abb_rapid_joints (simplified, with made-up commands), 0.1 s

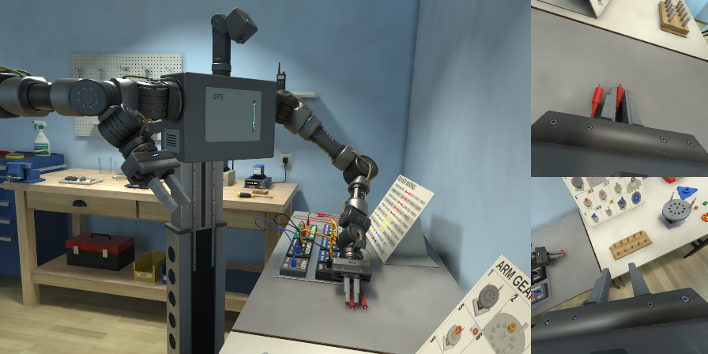R joints 78 84 -79 138 -48 -21 -70, 467 -361 331, 65 30 -70, 42 -91 0, 32. L joints 47 35 -98 84 5 -12 -119, 561 110 16, 55 -61 -57, -74 -67 0, 12. Torso joints 877. Base. Camera 1151 -691 513, -76 62 -16, 63 78 3
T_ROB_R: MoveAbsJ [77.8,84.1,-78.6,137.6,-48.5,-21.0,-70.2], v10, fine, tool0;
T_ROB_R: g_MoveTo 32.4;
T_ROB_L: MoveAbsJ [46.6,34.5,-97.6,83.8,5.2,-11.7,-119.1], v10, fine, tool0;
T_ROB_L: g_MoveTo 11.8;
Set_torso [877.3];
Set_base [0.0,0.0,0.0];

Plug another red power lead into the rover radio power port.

T_ROB_R: MoveAbsJ [77.8,84.0,-78.5,137.6,-48.5,-21.0,-70.2], v10, fine, tool0;
T_ROB_L: g_MoveTo 0.4;
